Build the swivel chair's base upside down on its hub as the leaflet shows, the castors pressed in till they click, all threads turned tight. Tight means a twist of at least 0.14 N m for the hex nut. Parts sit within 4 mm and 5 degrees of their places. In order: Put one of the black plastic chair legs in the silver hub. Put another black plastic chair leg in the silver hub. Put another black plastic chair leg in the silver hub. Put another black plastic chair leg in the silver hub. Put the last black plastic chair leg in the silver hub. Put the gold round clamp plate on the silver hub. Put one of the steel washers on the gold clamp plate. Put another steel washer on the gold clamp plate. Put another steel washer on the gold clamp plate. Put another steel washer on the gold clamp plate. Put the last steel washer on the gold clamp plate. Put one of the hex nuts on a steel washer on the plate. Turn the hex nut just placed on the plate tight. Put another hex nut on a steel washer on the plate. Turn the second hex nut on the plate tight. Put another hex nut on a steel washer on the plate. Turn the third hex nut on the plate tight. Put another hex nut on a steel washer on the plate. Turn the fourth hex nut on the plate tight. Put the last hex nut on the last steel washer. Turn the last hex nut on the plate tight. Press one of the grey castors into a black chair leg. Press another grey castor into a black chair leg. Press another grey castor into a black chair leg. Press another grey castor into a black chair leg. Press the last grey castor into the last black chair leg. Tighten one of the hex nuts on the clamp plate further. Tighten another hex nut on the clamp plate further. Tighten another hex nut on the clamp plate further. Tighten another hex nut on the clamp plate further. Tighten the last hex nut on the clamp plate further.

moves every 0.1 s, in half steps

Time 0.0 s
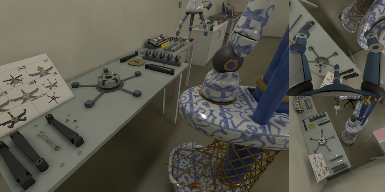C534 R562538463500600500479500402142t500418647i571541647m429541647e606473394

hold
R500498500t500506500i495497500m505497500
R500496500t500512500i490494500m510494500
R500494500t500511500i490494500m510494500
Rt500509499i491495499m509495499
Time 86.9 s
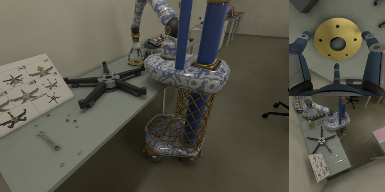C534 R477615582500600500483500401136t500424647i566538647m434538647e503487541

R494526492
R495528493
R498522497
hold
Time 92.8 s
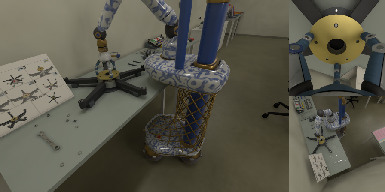C534 R432603476501600501450501413129t500428647i563536646m437536646e486478474

hold
hold
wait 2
R500500500
R499504498
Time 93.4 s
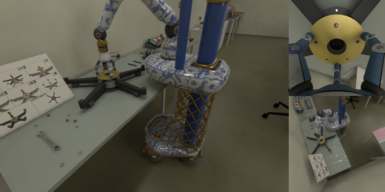C534 R432603476501600500450501413129t500428647i563536646m437536646e485478474

R499506498
R502504499
R503504500
R501506502
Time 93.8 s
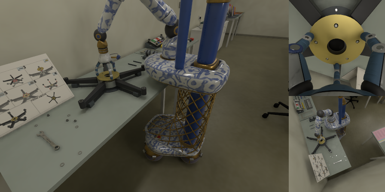C534 R432605476501600500450501413129t500428647i563536646m437536646e484479474

R500508500
R500508500
R500506500
R500508500
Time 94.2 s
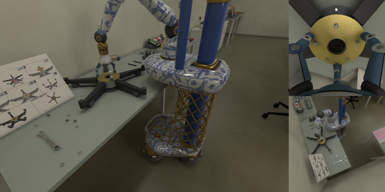C534 R432607476501600500450500413129t500428647i563536646m437536646e483480474

R500508500
R500496500
hold
hold
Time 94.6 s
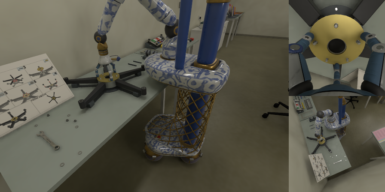C534 R432608476501600500450501413129t500428647i563536646m437536646e483481474

R503496500
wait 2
R500500500t500544498i442468490m559469490
Rt500519502i475486502m526487502
R501498502t500499500i501500500m499500500
Ri501501500m499501500
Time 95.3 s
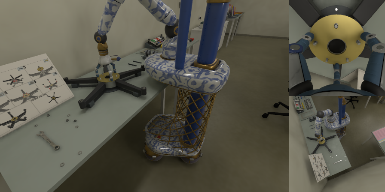C534 R432608476501600501450501413129t500428647i564536645m437537646e483481474

R502500499500500500500t500498500i502501500m498501500
Rt500497500i503502500m497501500
R500500500t500494500i504503500m496502500
Rt500493499i505503500m494503500
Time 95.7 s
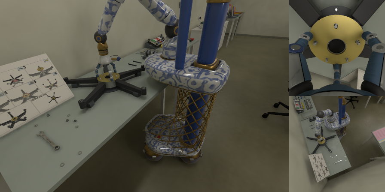C534 R432607476501600501450501413136t500424647i567538645m434538646e483481474

Ri504502501
Rt500498499i500500501m499501501
Rt500502500i497499501m502499501
Rm504498501
Ri498499501m502499501
